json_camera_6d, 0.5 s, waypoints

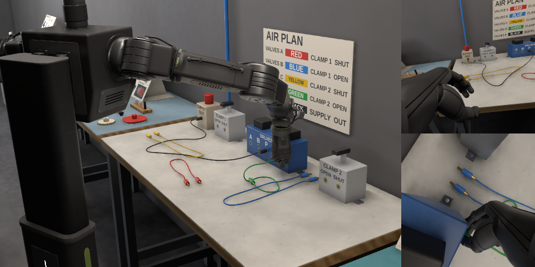R 265 86 1711, -12 48 87, 20 87 -45, 8, tips 9 30 103, 20 50 106, 5 51 106, -9 36 47, -18 35 43. L -449 -68 1955, 55 84 -4, -68 42 -60, 24, tips 13 -21 104, 20 -58 105, 6 -58 105, -8 -34 55, -18 -33 50. Base. Camera 688, -5 -95 -32
{"right": {"position": [0.265, 0.086, 1.711], "rotation": [0.972, -0.118, 0.202, 0.198, 0.872, -0.448], "gripper": 0.008, "thumb": [0.009, 0.030, 0.103], "index": [0.020, 0.050, 0.106], "middle": [0.005, 0.051, 0.106], "ring": [-0.009, 0.036, 0.047], "little": [-0.018, 0.035, 0.043]}, "left": {"position": [-0.449, -0.068, 1.955], "rotation": [0.484, -0.351, -0.802, -0.684, 0.419, -0.597], "gripper": 0.024, "thumb": [0.013, -0.021, 0.104], "index": [0.020, -0.058, 0.105], "middle": [0.006, -0.058, 0.105], "ring": [-0.008, -0.034, 0.055], "little": [-0.018, -0.033, 0.050]}, "base": [0.000, 0.000, 0.000]}

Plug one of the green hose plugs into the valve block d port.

{"right": {"position": [0.271, 0.084, 1.714], "rotation": [0.972, -0.124, 0.198, 0.202, 0.873, -0.443], "gripper": 0.017, "thumb": [0.010, 0.024, 0.104], "index": [0.019, 0.055, 0.106], "middle": [0.005, 0.056, 0.105], "ring": [-0.009, 0.036, 0.047], "little": [-0.018, 0.034, 0.044]}, "left": {"position": [-0.446, -0.068, 1.956], "rotation": [0.485, -0.350, -0.801, -0.685, 0.418, -0.597], "gripper": 0.024, "thumb": [0.013, -0.021, 0.104], "index": [0.020, -0.058, 0.105], "middle": [0.006, -0.058, 0.105], "ring": [-0.008, -0.034, 0.055], "little": [-0.018, -0.033, 0.049]}, "base": [0.000, 0.000, 0.000]}
